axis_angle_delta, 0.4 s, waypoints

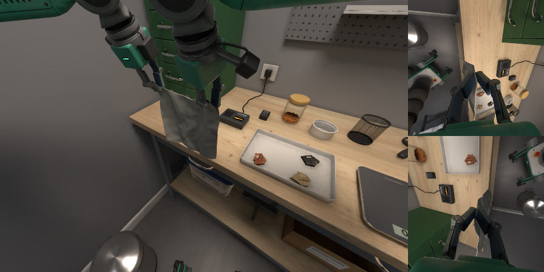R 428 32 249, 34 -17 -93, -71 59 -37, 3. L 510 195 248, 33 -17 -93, 90 -23 37, 3. Base. Head 8 42. Camera 127 14 420, 74 10 -67, 13 -99 0

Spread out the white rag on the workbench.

right position: 0.0 -0.1 0.1; rotation: 0.34 -0.90 -0.27 0.1; gripper: 0.0
left position: 0.0 0.0 0.1; rotation: 0.27 -0.94 0.23 0.1; gripper: 0.0
base: 0.0 0.0 0.0
head: -0.2 -0.1
